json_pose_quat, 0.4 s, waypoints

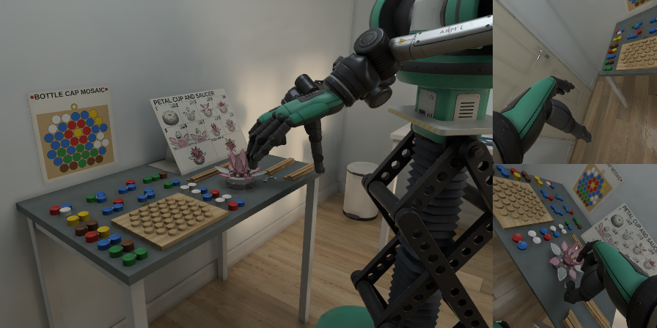R 395 -248 152, 5 -3 -100, 97 -24 6, 29, tips 16 15 108, 17 74 108, 6 44 74, -10 40 66, -22 39 59. L 415 293 276, 14 0 -99, -99 -4 -14, 96, tips 15 12 123, 21 -106 124, 4 -106 125, -13 -107 122, -28 -104 102. Base. Camera 509 880 476, -4 -95 -32, -100 4 1
{"right": {"position": [0.395, -0.248, 0.152], "rotation": [0.028, 0.788, 0.615, 0.010], "gripper": 0.029, "thumb": [0.016, 0.015, 0.108], "index": [0.017, 0.074, 0.108], "middle": [0.006, 0.044, 0.074], "ring": [-0.010, 0.040, 0.066], "little": [-0.022, 0.039, 0.059]}, "left": {"position": [0.415, 0.293, 0.276], "rotation": [0.052, -0.719, 0.691, -0.050], "gripper": 0.096, "thumb": [0.015, 0.012, 0.123], "index": [0.021, -0.106, 0.124], "middle": [0.004, -0.106, 0.125], "ring": [-0.013, -0.107, 0.122], "little": [-0.028, -0.104, 0.102]}, "base": [0.000, 0.000, 0.000]}

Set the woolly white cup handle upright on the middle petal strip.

{"right": {"position": [0.373, -0.292, 0.105], "rotation": [0.019, 0.629, 0.777, 0.005], "gripper": 0.009, "thumb": [0.017, 0.030, 0.106], "index": [0.017, 0.063, 0.108], "ring": [-0.010, 0.040, 0.065], "little": [-0.021, 0.039, 0.059]}, "left": {"position": [0.415, 0.292, 0.277]}}
